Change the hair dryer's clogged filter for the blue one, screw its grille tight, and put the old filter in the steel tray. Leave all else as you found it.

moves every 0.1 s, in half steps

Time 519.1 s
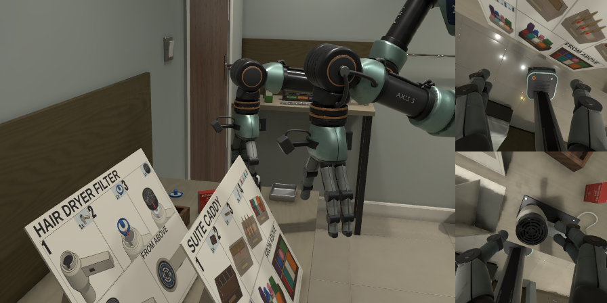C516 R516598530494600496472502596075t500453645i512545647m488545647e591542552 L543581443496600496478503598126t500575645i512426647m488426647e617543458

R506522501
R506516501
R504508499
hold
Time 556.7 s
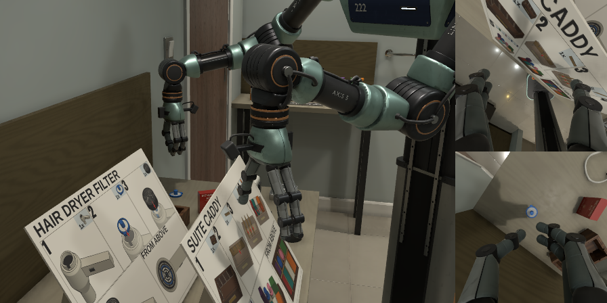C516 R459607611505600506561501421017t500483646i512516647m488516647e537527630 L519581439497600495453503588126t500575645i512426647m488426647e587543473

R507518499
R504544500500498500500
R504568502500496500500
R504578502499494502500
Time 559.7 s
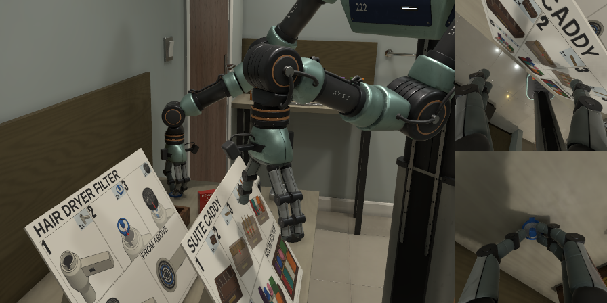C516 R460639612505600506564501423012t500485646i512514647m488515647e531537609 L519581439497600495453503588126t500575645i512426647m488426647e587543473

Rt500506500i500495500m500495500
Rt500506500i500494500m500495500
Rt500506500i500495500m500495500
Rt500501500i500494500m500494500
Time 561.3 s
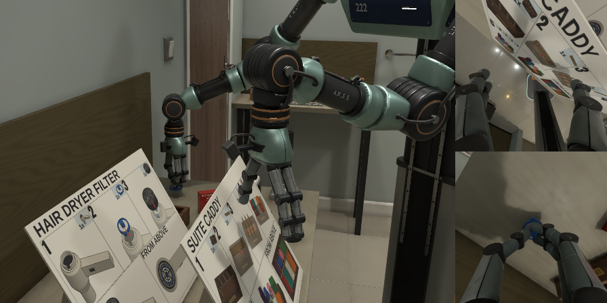C516 R460632612505600506564502423000t500491646i512508647m488509647e534537613 L519581439497600495453503588126t500575645i512426647m488426647e587543473

R503490499
R503496499
hold
hold
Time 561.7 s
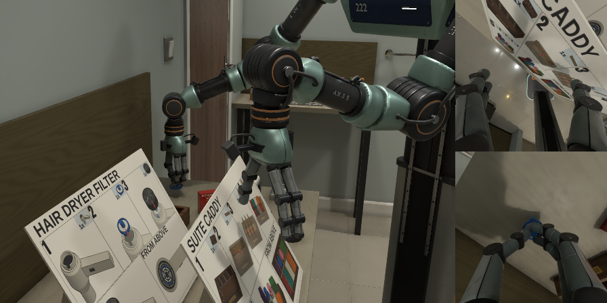C516 R460632612505600506564501423000t500491646i512508647m488509647e534536614 L519581439497600495453503588126t500575645i512426647m488426647e587543473

R503470499
R501440498
R503418499500508500500
R507406495500518500500
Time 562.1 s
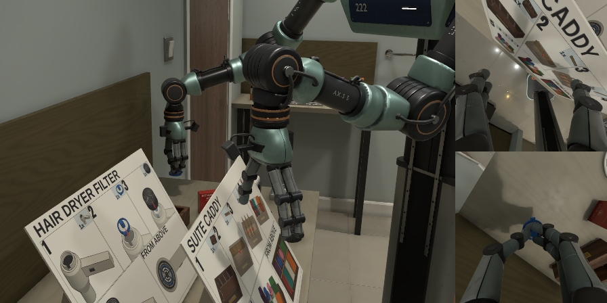C516 R460619612505600506561502420000t500491646i512508647m488509647e537533622 L519581439497600495453503588126t500575645i512426647m488426647e587543473

R517410473498530499500
R526420450498540499500
R536438428500544500500
R540458412500544500500
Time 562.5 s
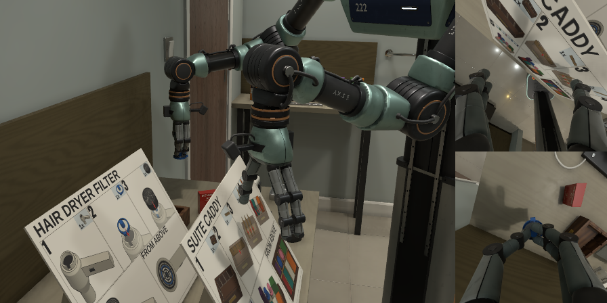C516 R466603600506600504535502406000t500491646i512508647m488509647e540529630 L519581439497600495453503588126t500575645i512426647m488426647e587543472

R544468408498546499500
R549472408498548499500
R549472411500546500500 L502498501
R548470413500544500500
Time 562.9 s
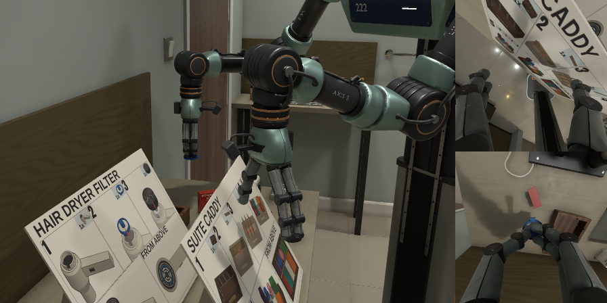C516 R477597581506600502500502400000t500491646i512508647m488509647e546537623 L519581439497600495453503588126t500575645i512426647m488426647e587543473

R542474420498536499500
R537478429499526497500
R528484447501514498500
R518490466500506500500
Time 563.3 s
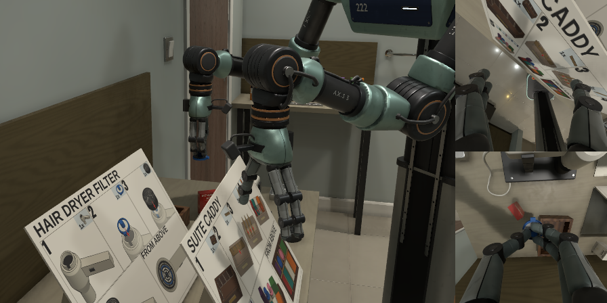C516 R484593568507600500484502401000t500491646i512508647m488509647e550545610 L519581439497600495453503588126t500575645i512426647m488426647e587543473

R509496482
hold
hold
hold
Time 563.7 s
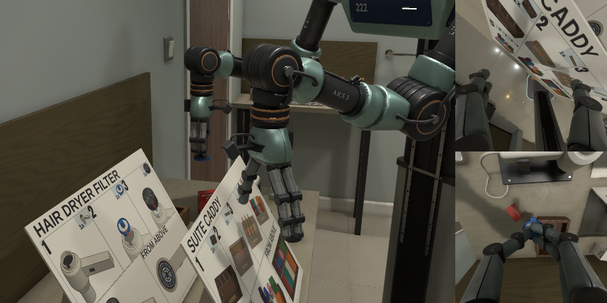C516 R484593566507600500483501401000t500491646i512508647m488509647e551546607 L519581439497600495453503588126t500575645i512426647m488426647e587543473

hold
hold
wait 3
B499504500
B497514499
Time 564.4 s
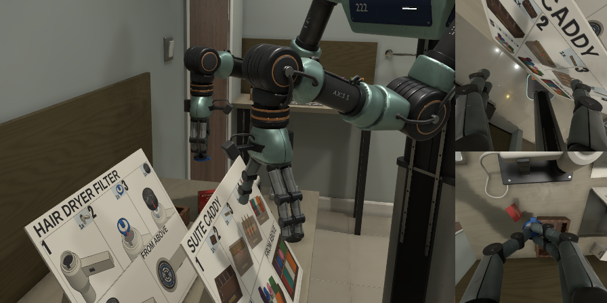C516 R485593566508600500483501401000t500491646i512508647m488509647e552546607 L519581439498600495453503588126t500575645i512426647m488426647e587543472

B493528498
B489541498
B487550498
B486556497
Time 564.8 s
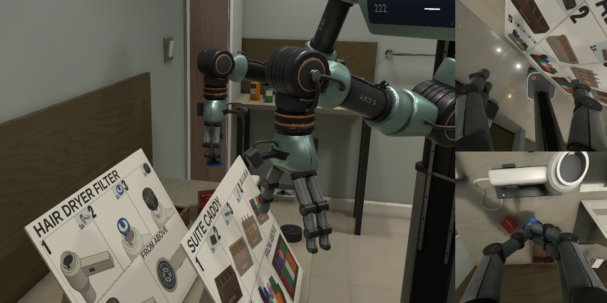C516 R493594557508600500483501401000t500491646i512508647m488509647e564546595 L528581430498600495454504589126t500575645i512426647m488426647e599544460

R504498497 B486555497
B488549497
B491538498
B494526499
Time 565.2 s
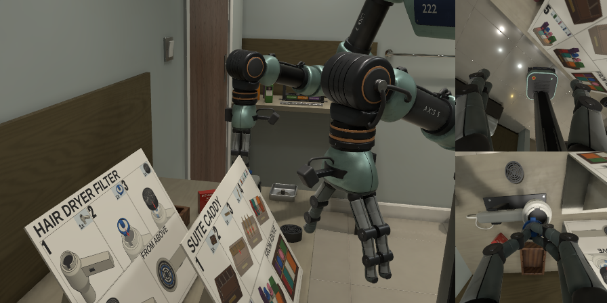C516 R512593538507600501482502402000t500491646i512508647m488509647e579546579 L545581410497600496455502589126t500575645i512426647m488426647e612543444

B497510499
hold
hold
hold
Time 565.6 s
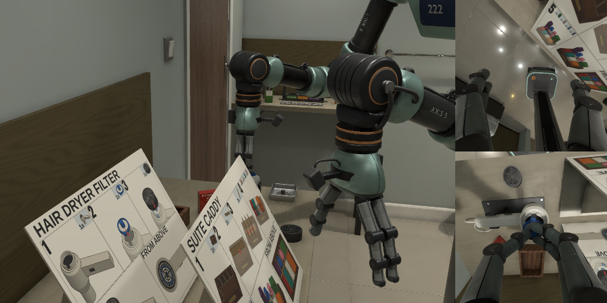C516 R513594537508600500482501402000t500491646i512508647m488509647e580546577 L545581410497600495455503589126t500575645i512426647m488426647e614543442

hold
hold
hold
hold
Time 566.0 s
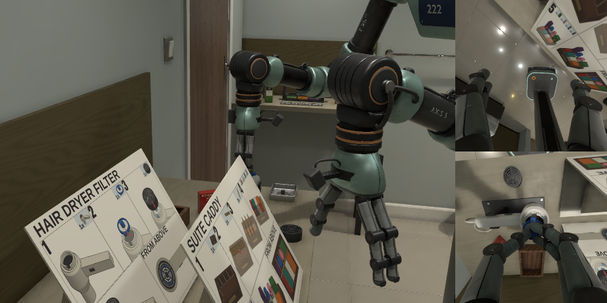C516 R513593537507600500482501402000t500491646i512508647m488509647e581546577 L546581409497600495455503589126t500575645i512426647m488426647e614543442

hold
hold
hold
R503502499498500495500
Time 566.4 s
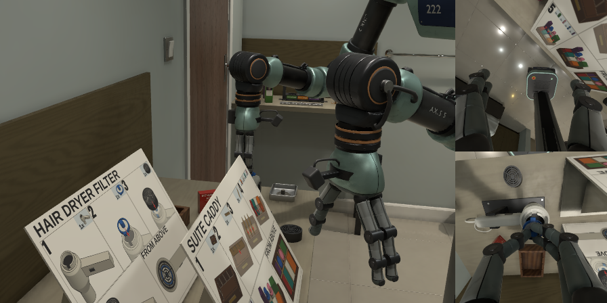C516 R513594537508600500482501402000t500491646i512508647m488509647e581546577 L546581410497600495455503589126t500575645i512426647m488426647e614543442

R502506496496502489500
R499508497497502487500
R498508499498502486500
R501510498497502485500
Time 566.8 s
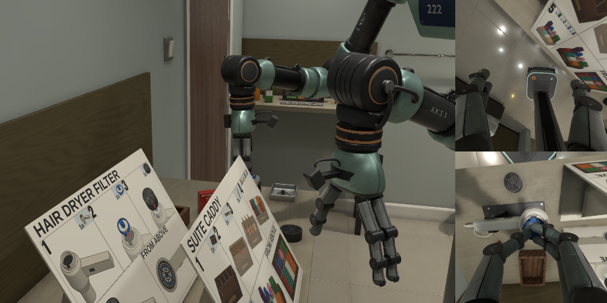C516 R513596537517599498480501402000t500491646i512508647m488509647e577546575 L546581409497600495455503589126t500575645i512426647m488426647e614543442

R501510498497502485500
R500508500497502487500
R501506498498502490500
R500506500
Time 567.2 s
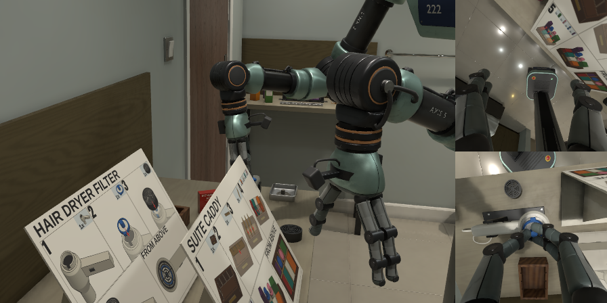C516 R513598537527596496479501402000t500492646i512508647m488509647e573545573 L546581409497600495455503589126t500575645i512426647m488426647e614543442

R498504499
R497500501500500500500
R499498502501500503500
R502500501501500507500
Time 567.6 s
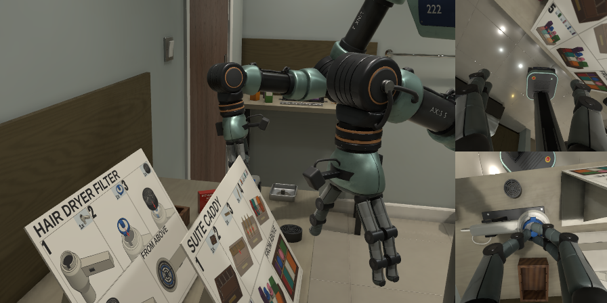C516 R512599537527596496479501402000t500492646i512508647m488509647e572545573 L546581409497600495455503589126t500575645i512426647m488426647e614543442

R504500500503500513500
R507502499505500521500
R510504498505500525500
R510504498504500522500
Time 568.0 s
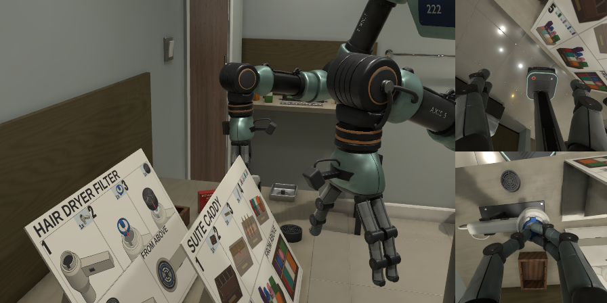C516 R513600537514599498479501402000t500492646i512508647m488509647e579547574 L546581409497600495455503589126t500575645i512426647m488426647e614543442

R507504499503500513500
R503506499502500505500
R502508501
R502508501
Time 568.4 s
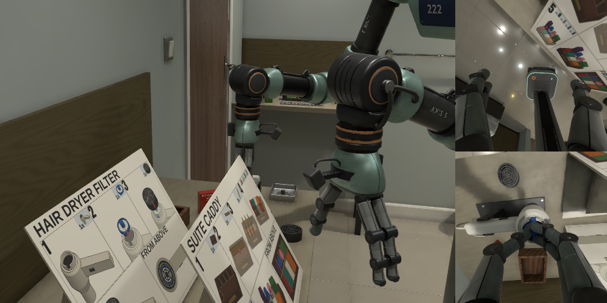C516 R513601537508600500479502402000t500492646i512508647m488509647e583548574 L546581409497600495455503589126t500575645i512426647m488426647e614543442

R502506501
hold
R502498501
hold
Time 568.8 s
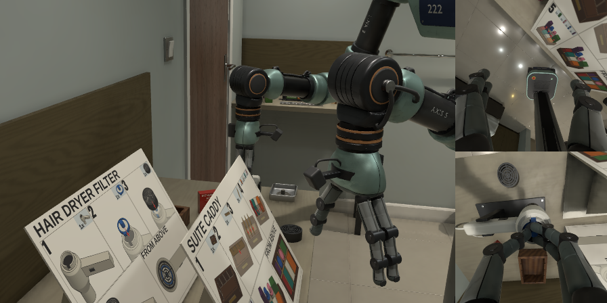C516 R513602537507600500479502402000t500492645i512507647m488509647e583548574 L546581409497600495455503589126t500575645i512426647m488426647e614543442

hold
hold
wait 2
Rt500505498i500497499m500496499
Rt500502499i500500499m500498499
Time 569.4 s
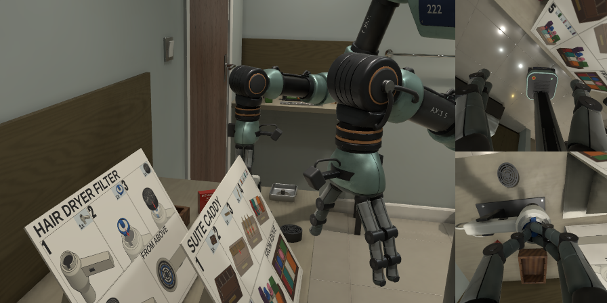C516 R513602537508600500479502402000t500492645i512507647m488509647e583548574 L546581409497600495455503589126t500575645i512426647m488426647e614543442

Rt500497500i500504500m500502500
Rt500494500i500505500m500504500
Rt500493500i500506500
Rt500493501m500504500
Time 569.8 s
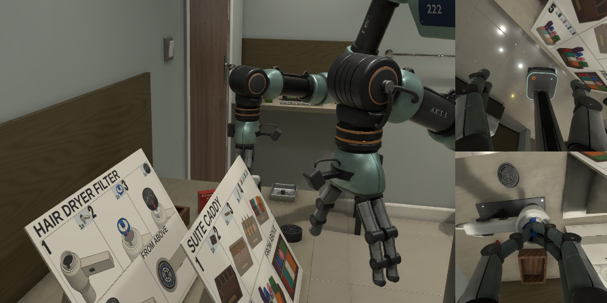C516 R513602536508600500479502402004t500490644i512511646m488511646e583548574 L546581409497600495455503589126t500575645i512426647m488426647e614543442

Rt500492501i500504500
Rt500492502i500503501m500505501
Rt500491503i500503501m500505501
R503498499t500490503m500505501
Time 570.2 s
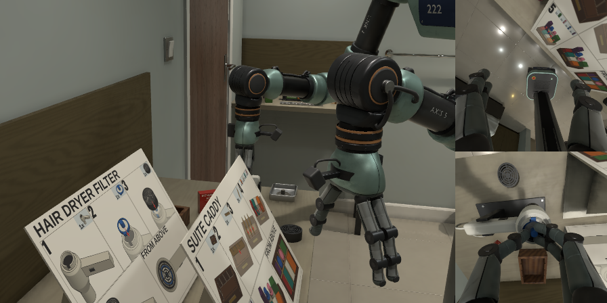C516 R513602537508600500479502402005t500489643i512513646m488511646e583548573 L546581409497600495455503589126t500575645i512426647m488426647e614543442

R502496496t500490504m500506502
R501494498t500489504i500504502m500506502
R501490498
R504488502t500499500i500499500m500500501
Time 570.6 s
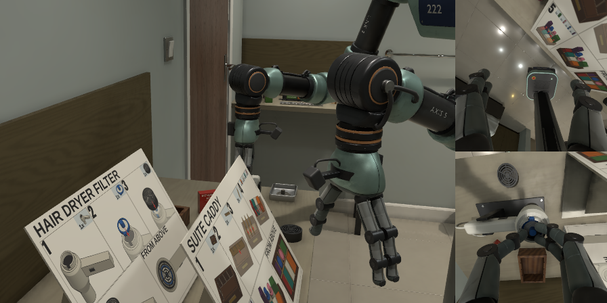C516 R513600536507600500479502402013t500484645i512515647m488514646e582548573 L546581409497600495455503589126t500575645i512426647m488426647e614543442

R504484502t500506498i500494498m500495499
R502476501t500503499i500498499m500498499
R503472499t500501500
R503474499
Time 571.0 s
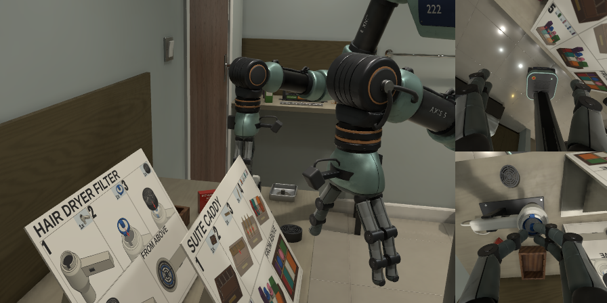C516 R513597536507600500479502402008t500487645i512512646m488511646e581547575 L546581409497600495455503589126t500575645i512426647m488426647e614543442

R503480499
R503488499
hold
hold
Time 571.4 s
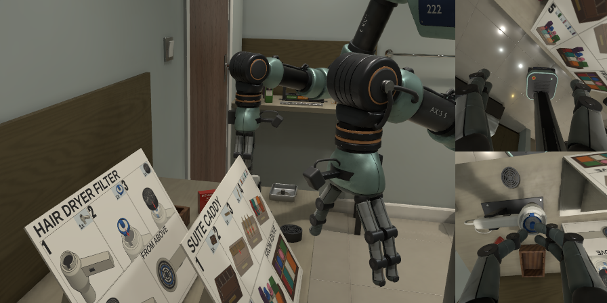C516 R513594536508600500479502402010t500486645i512513646m488513646e581547575 L546581409497600495455503589126t500575645i512426647m488426647e614543442

R526498506500482500500t500498500i500503500m500503500
R550498512500462500500t500489500i500511500m500511500
R563498516500436500500t500481500i500519500m500519500
R562498516500416500500t500475500i500524500m500524500
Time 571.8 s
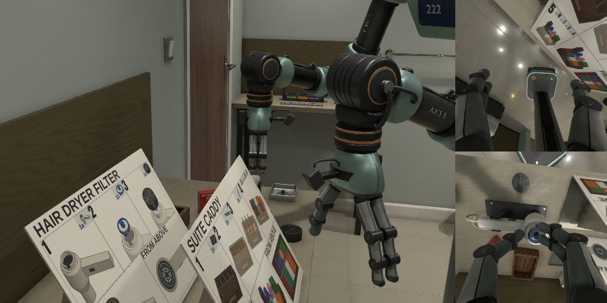C516 R521594538507600502507502400028t500477645i512522646m488521646e587546581 L546581409497600495455503589126t500575645i512426647m488426647e614543442

R560504515500408500500t500477500i500524500m500524500
R556508513500408500500t500484500m500517500
R552512513500406500500
R549518514500404500500
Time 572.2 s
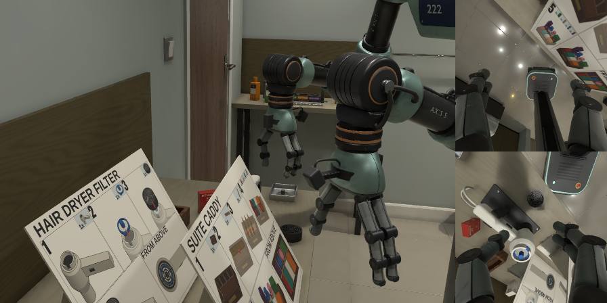C516 R532595539504600506570502429073t500454645i512544647m488544646e597544587 L546581409497600495455503589126t500575645i512426647m488426647e614543442

R545528514500406500500
R541538512500404500500
R528546507500406500500
R519556503500408500500
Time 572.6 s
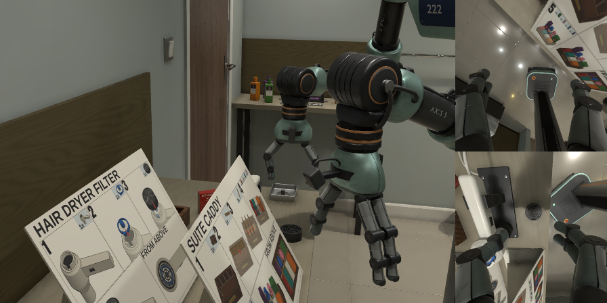C516 R540604540499600507600502493075t500453645i512545646m488545646e606542589 L546581409497600495455503589126t500575645i512426647m488426647e614543442

R511572501500426500500
R505584498500446500500
R504584497500470500500
R503574499
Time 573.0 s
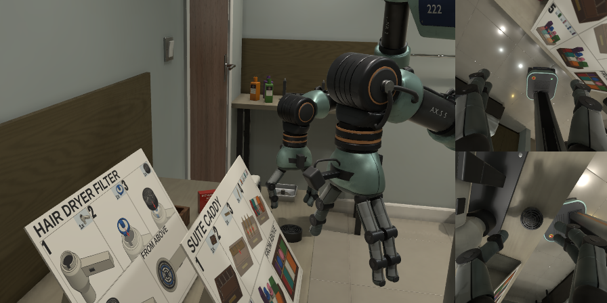C516 R542621539497600506594501534075t500453645i512545646m488545646e610546581 L546581409497600495455503589126t500575645i512426647m488426647e614543442

R502554501
R502534501499504502500
R502518501
hold
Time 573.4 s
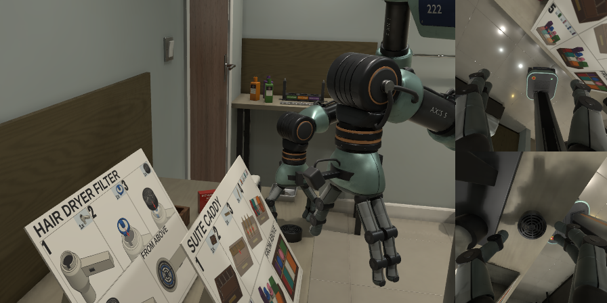C516 R542630539497600506594501533075t500453645i512545646m488545646e610547578 L546581409497600495455503589126t500575645i512426647m488426647e614543442

hold
hold
R503514499502504501500
R503530499502510501500
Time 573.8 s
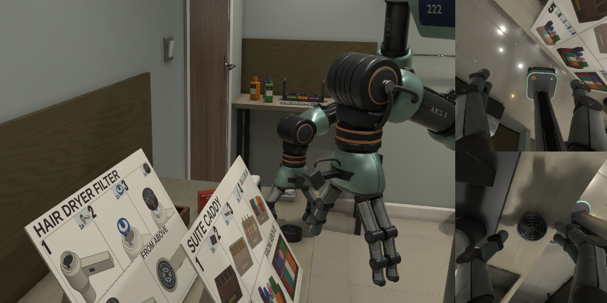C516 R542633539496600507595501531075t500453645i512545646m488545646e610547577 L546581409497600495455503589126t500575645i512426647m488426647e614543442

R503534499
R503528499
R504522500
R504516500
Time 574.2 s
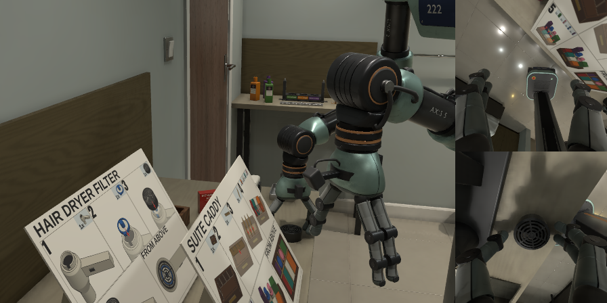C516 R542639539497600507596501529075t500453645i512545646m488545646e610548574 L546581409497600495455503589126t500575645i512426647m488426647e614543442

R502508501
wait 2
R503498499
Rt500504500i500496500m500495500
Rt500505500i500495500
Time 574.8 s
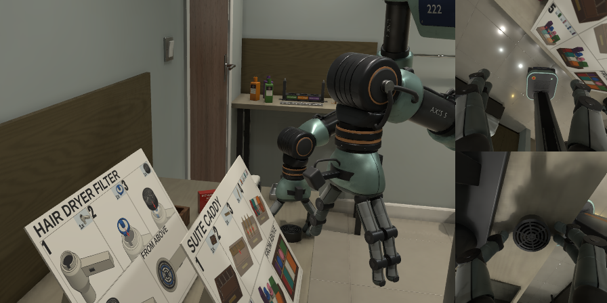C516 R542640539496600507596502529072t500455645i512544646m488544646e609549573 L546581409497600495455503589126t500575645i512426647m488426647e614543442

Rt500505500i500495500m500495500
Rt500505500i500495500m500495500
Rt500505500i500495500m500495500
Rt500505500i500495500m500495500
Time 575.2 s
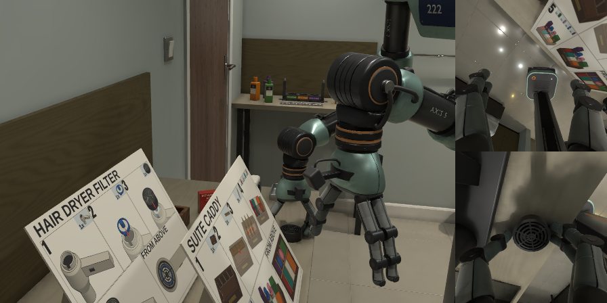C516 R542640539496600507596502529060t500461645i512538646m488538646e610549573 L546581409497600495455503589126t500575645i512426647m488426647e614543442

Rt500505500i500495500m500495500
Rt500505500i500495500m500495500
Rt500505500i500495500m500495500
Rt500501500i500495500m500499500
Rt500505499i500497500m500497500
Rt500515497i500490498m500490498
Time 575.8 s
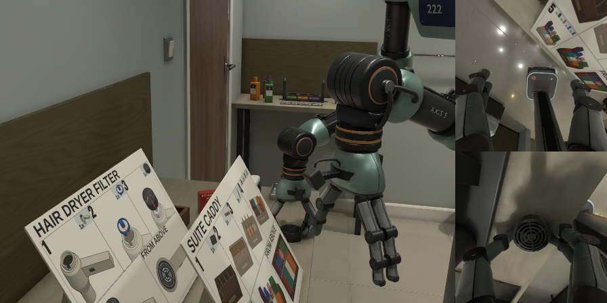C516 R542640539496600507596502529053t500464646i512533647m488534647e610549573 L546581409497600495455503589126t500575645i512426647m488426647e614543442

Rt500524493i500484496m500483496
Rt500525493i500482496m500481496
R502496501t500525492i500480495m500480495
R502480501t500524493
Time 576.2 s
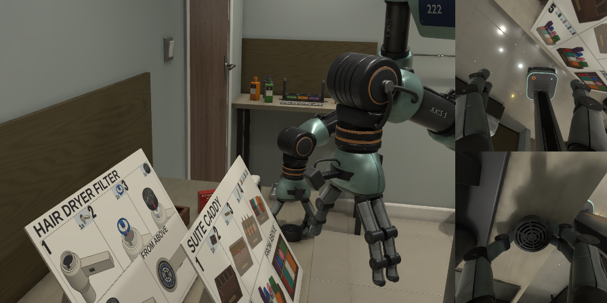C516 R542639539496600507596502529049t500467645i512533646m488533646e610549573 L546581409497600495455503589126t500575645i512426647m488426647e614543442

R504458502
R503430504
R504412502
R503404499
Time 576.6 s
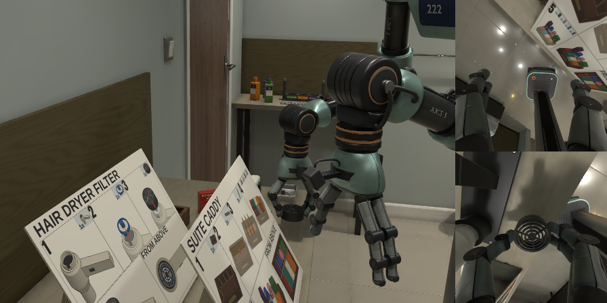C516 R542623539496600507596502529049t500467645i512533646m488533646e611546579 L546581409497600495455503589126t500575645i512426647m488426647e614543442

R499400497500498500500
R495396497501496498500
R487400495501494498500
R463414488
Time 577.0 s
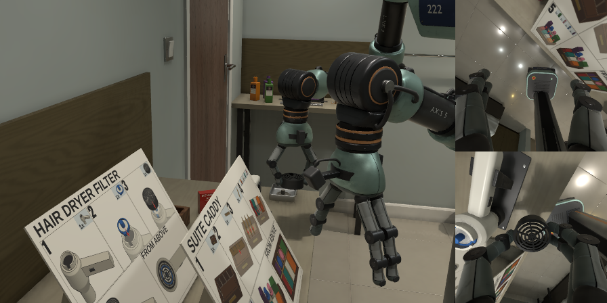C516 R540601538496600507595502532049t500467645i512533646m488533646e607543587 L546581409497600495455503589126t500575645i512426647m488426647e614543442

R441434484500496500500
R421462478500496500500
R411480473500496500500
R418496472
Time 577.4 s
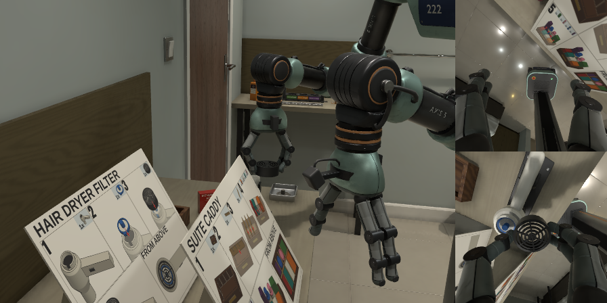C516 R522594533496600507594501534049t500467645i512533646m488533646e591546582 L546581409497600495455503589126t500575645i512426647m488426647e614543442

R433502477500498500500
R454504485
R471502492
R486500497
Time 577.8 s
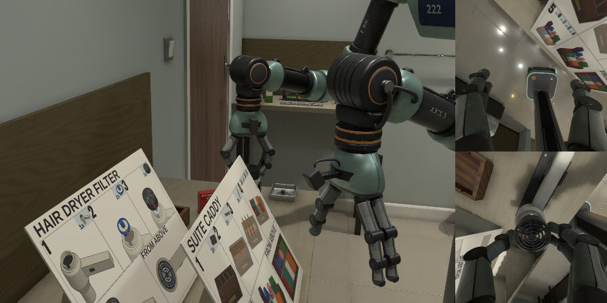C516 R512596530496600507594501535049t500467645i512533646m488533646e582548573 L546581409497600495455503589126t500575645i512426647m488426647e614543442

hold
hold
hold
R500504504488500496500
R497510510479500494500
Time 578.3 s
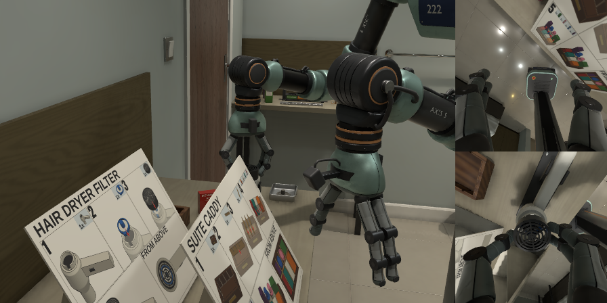C516 R512596530497600504594501535049t500467645i512533646m488533646e581547575 L546581409497600495455503589126t500575645i512426647m488426647e614543442

R498512513475500492500
R499512511477500493500
R500506504486500497500
R504502497
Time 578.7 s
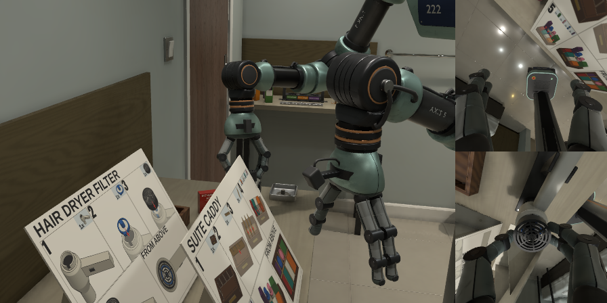C516 R511599532502599489594502534049t500467645i512533646m488533646e578542585 L546581410497600495455503589126t500575645i512426647m488426647e614543442

R506500492
R505500491
R504498493502500501500
R505498494506500501500
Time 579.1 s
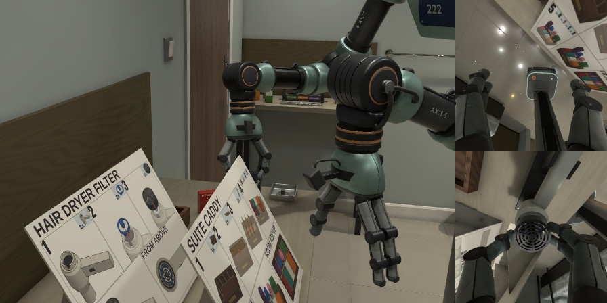C516 R512599530502599489594502534049t500467645i512533646m488533646e579543584 L546581409497600495455503589126t500575645i512426647m488426647e614543442

R505500494515500505500
R505502491523500507500
R504500493523500507500
R504500497517500506500
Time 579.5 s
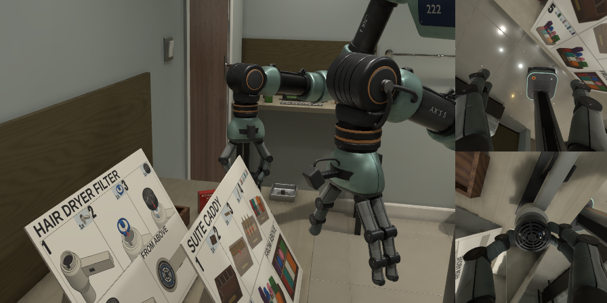C516 R512600530497600503594501535049t500467645i512533646m488533646e581547574 L546581409497600495455503589126t500575645i512426647m488426647e614543442

R502504501
R501508503
hold
hold
